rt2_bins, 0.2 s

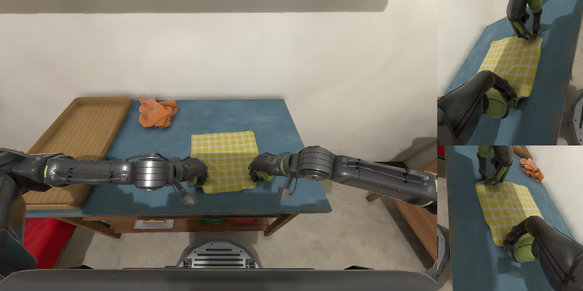R 356 -136 774, 0 0 -100, 66 75 0, 0, tips 16 46 122, 23 52 124, 6 55 124, -10 43 56, -22 42 51. L 342 69 774, 0 0 -100, -75 66 0, 0, tips 16 -42 122, 24 -55 125, 6 -56 124, -10 -43 56, -22 -42 51. Base. Head 0 51. Camera 97 0 1290, 62 0 -78, 0 -100 0

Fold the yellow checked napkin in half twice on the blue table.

0 128 128 128 128 128 128 255 128 128 128 128 128 128 128 127 128 128 128 128 128 128 128 128 128 128 128 128 128 254 128 127 128 128 128 128 128 128 128 128 128 128 128 128 128 128 128 128 128 128
